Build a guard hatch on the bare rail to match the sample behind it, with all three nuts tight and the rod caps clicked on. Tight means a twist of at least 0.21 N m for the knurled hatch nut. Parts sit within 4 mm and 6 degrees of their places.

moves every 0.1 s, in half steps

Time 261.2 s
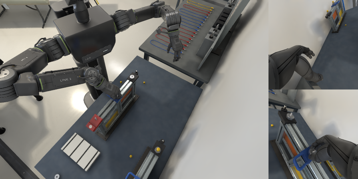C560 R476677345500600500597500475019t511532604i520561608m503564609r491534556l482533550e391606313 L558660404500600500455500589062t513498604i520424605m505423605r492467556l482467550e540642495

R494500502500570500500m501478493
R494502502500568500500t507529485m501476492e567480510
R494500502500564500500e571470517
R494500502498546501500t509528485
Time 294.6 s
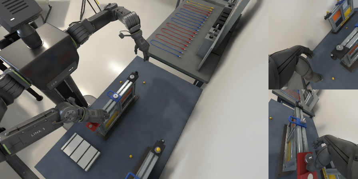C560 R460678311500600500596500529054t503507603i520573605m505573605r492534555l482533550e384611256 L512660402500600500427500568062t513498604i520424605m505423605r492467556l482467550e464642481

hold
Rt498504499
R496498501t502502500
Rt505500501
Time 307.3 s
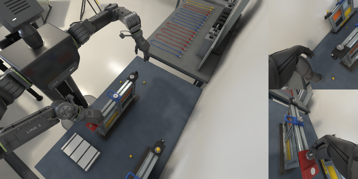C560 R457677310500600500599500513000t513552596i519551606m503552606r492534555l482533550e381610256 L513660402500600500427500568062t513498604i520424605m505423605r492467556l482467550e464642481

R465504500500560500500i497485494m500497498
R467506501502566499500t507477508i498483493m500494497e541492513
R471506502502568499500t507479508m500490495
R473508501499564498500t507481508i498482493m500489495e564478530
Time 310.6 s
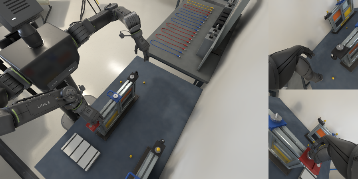C560 R456676311499600500594500465016t517539597i518565605m504570606r492534555l482533550e393594267 L512660402500600500427500568062t513498604i520424605m505423605r492467556l482467550e464642481

R489508497500378500500t491449503i502504500m501499499e409594422
R489510497502384499500t491453500i501500500m501496499e434568450
R496508495503420495500t496477499m500497500e461538473
R501498496t502509502
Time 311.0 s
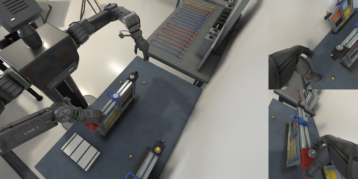C560 R455677310498600499596502528065t509492601i519568605m505569605r492534555l482533550e380607257 L512660402500600500427500568062t513498604i520424605m505423605r492467556l482467550e464642481

Rt504517504
Rt504517502
R496500501500500500500t503513501
Rt502510500
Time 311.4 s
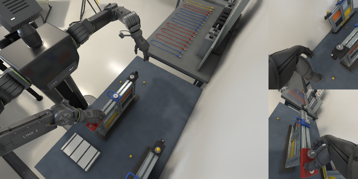C560 R455677310500600500593500537049t512507604i519568605m505569605r492534555l482533550e379607256 L512660402500600500427500568062t513498604i520424605m505423605r492467556l482467550e464642481

Rt500498500i498494500m498494500
Rt500498500i499492502m498490502
Rt501510500i499492501m499490501
Rt502517500i500490500m500489500
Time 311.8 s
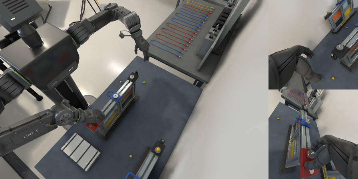C560 R455677310500600500593500537041t512508604i518561606m503560607r492534555l482533550e379607257 L512660402500600500427500568062t513498604i520424605m505423605r492467556l482467550e464642481

Ri499489499m500490499
Rm500490498
Rt501505500i499488499m500487497
Rt501507499i499487497m501486495
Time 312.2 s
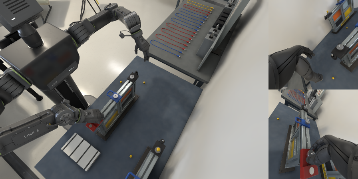C560 R456677310500600500593500537022t514521605i518556607m503555607r492534555l482533550e380607257 L512660402500600500427500568062t513498604i520424605m505423605r492467556l482467550e464642481

Rt501509499
Rm501488496
hold
Rt500510498
Ri500489497
hold
R491502496500504500500
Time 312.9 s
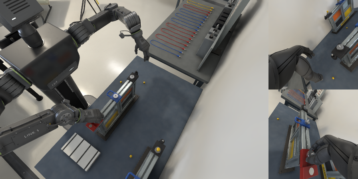C560 R456677310500600500593500537021t514520606i518554607m503553607r492534555l482533550e379607256 L512660402500600500427500568062t513498604i520424605m505423605r492467556l482467550e464642481

R482502495500524500500
R471502494500546500500
R472502495501562502500
R477502498500566500500t501507498
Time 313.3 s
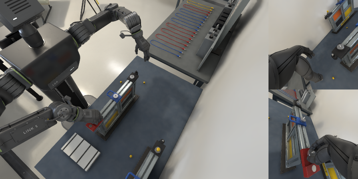C560 R454677310501600500599500516021t514526605i520559608m502558609r492534555l482533550e379608256 L513660402499600500427500568062t513498604i520424605m505423605r492467556l482467550e464642481

R482502501500568500500t501508499e545492512
R484502500500570500500t502509499e557486519
R485502500500570500500t502510498e566482527
R487502499501566502500t502510497e566484529
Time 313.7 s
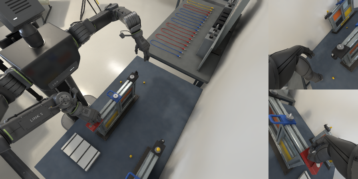C560 R454677311501600500597499475019t514529605i521559608m502562610r492534555l482533550e388606259 L513660402500600500427500568062t513498604i520424605m505423605r492467556l482467550e464642481

R487502497501546502500t502510497e548488522
hold
hold
hold
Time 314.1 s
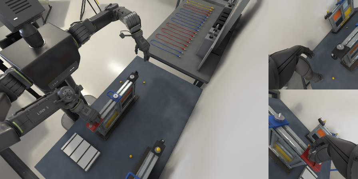C560 R454677312501600500590499457018t513530604i522558608m502563610r492534555l482533550e393605261 L512660402500600500427500568062t513498604i520424605m505423605r492467556l482467550e464642481

hold
R484502494499522502500e525476522
R484502496501542502500e542452544
R484502496501556502500e553436564
